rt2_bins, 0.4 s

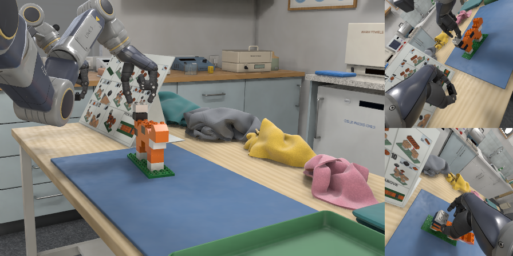R 494 196 169, -2 -1 -100, 99 -14 -2, 24, tips 15 20 124, 15 74 125, 6 44 74, -10 41 65, -21 39 59. L 378 390 161, 1 -1 -100, -87 50 -1, 16, tips 15 -25 125, 15 -67 126, 7 -45 62, -10 -43 56, -22 -42 51. Base. Camera 44 -829 338, 50 84 -22, 86 -51 2

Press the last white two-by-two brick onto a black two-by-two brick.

0 115 143 134 128 125 130 190 128 128 128 128 128 128 128 128 128 128 127 129 128 128 128 128 128 128 128 128 128 254 128 128 128 128 128 128 128 128 128 128 128 128 128 128 128 128 128 128
